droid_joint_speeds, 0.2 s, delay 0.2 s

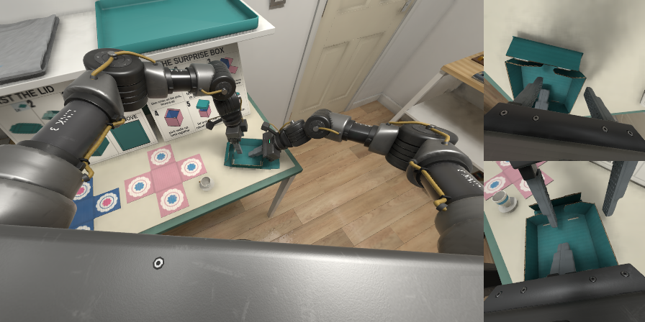R joints 65 26 -91 86 -38 6 52, 524 -13 23, 0 72 -69, 100 0 0, 0. L joints 85 9 -106 75 -62 4 67, 562 37 50, -1 -21 -98, 100 -2 0, 80. Torso joints 754. Base. Head 3 59. Camera 117 4 634, 52 3 -85, 6 -100 0

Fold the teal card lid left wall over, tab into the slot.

[0.00, 0.00, 0.00, 0.00, 0.00, 0.01, 0.00, 1.00, -0.01, 0.06, 0.04, 0.21, -0.02, -0.10, 0.12, 0.27, 0.000, 0.000, 0.000, 0.00, 0.00, 0.00]
